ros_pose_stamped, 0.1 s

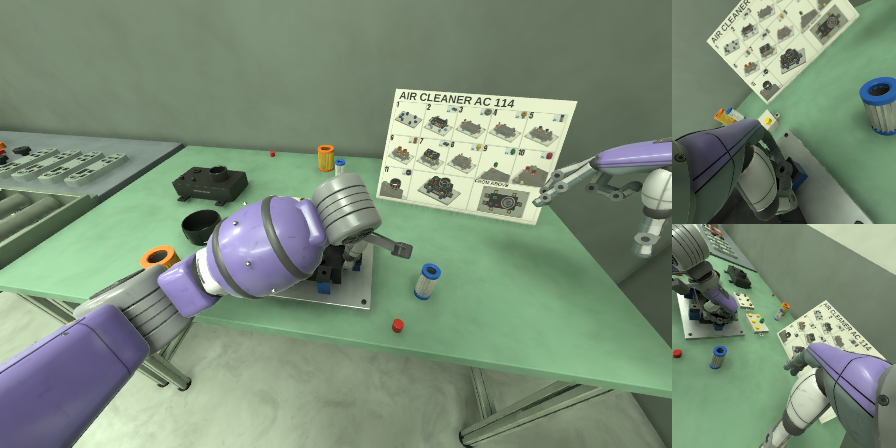R 438 -350 1052, -1 0 -100, 90 43 -1, 96, tips 15 -12 123, 23 106 124, 6 106 125, -10 41 66. L 512 -33 891, 2 13 -99, -95 32 3, 9, tips 17 -30 107, 18 -63 108, 6 -45 62, -10 -43 55. Base. Head 0 41. Camera 186 0 1267, 75 0 -66, 0 -100 0
right_pose: {position: {x: 0.4385, y: -0.3495, z: 1.0519}, orientation: {x: -0.532, y: -0.846, z: 0.002, w: 0.002}}
right_gripper: {position: 0.0960}
right_thumb: {thumb_x: 0.0153, thumb_y: -0.0124, thumb_z: 0.1230}
right_index: {index_x: 0.0232, index_y: 0.1064, index_z: 0.1240}
right_middle: {middle_x: 0.0060, middle_y: 0.1059, middle_z: 0.1255}
right_ring: {ring_x: -0.0099, ring_y: 0.0406, ring_z: 0.0660}
left_pose: {position: {x: 0.5121, y: -0.0335, z: 0.8906}, orientation: {x: -0.581, y: 0.811, z: 0.050, w: 0.046}}
left_gripper: {position: 0.0092}
left_thumb: {thumb_x: 0.0174, thumb_y: -0.0297, thumb_z: 0.1068}
left_index: {index_x: 0.0183, index_y: -0.0632, index_z: 0.1082}
left_middle: {middle_x: 0.0064, middle_y: -0.0446, middle_z: 0.0624}
left_ring: {ring_x: -0.0100, ring_y: -0.0434, ring_z: 0.0553}
base: {forward: 0.0000, left: 0.0000, turn_left: 0.000}
head: {pan: 0.002, tilt: 0.720}

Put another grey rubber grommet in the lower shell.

right_pose: {position: {x: 0.4385, y: -0.3495, z: 1.0519}, orientation: {x: -0.533, y: -0.846, z: 0.002, w: 0.002}}
right_thumb: {thumb_x: 0.0153, thumb_y: -0.0124, thumb_z: 0.1231}
right_index: {index_x: 0.0231, index_y: 0.1058, index_z: 0.1246}
right_middle: {middle_x: 0.0060, middle_y: 0.1057, middle_z: 0.1254}
right_ring: {ring_x: -0.0099, ring_y: 0.0406, ring_z: 0.0661}
left_pose: {position: {x: 0.5122, y: -0.0334, z: 0.8905}, orientation: {x: -0.580, y: 0.811, z: 0.051, w: 0.045}}
left_gripper: {position: 0.0108}
left_thumb: {thumb_x: 0.0175, thumb_y: -0.0281, thumb_z: 0.1069}
left_index: {index_x: 0.0182, index_y: -0.0647, index_z: 0.1083}
left_middle: {middle_x: 0.0064, middle_y: -0.0446, middle_z: 0.0623}
base: {forward: -0.0002, left: 0.0000, turn_left: 0.000}
